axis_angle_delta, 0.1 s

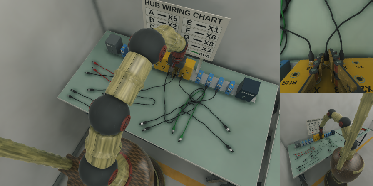R 695 -37 919, 0 0 -100, -1 100 0, 14. Base. Camera 77 -202 1923, 37 27 -89, 44 -89 -9

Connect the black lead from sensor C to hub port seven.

position: 0.0 0.0 -0.1; rotation: -0.13 0.98 -0.15 0.1; gripper: 2.8
base: 0.0 0.0 0.0
